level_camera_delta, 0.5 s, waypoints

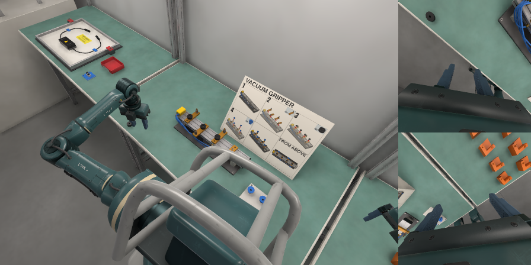R 503 647 131, 0 100 0, 32 0 -95, 110. L -255 758 615, 1 100 0, 96 -1 -27, 46. Base. Camera 923, 0 80 60, 100 0 0

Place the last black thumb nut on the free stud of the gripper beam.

R500500500 L404565622500429500500 B500500500
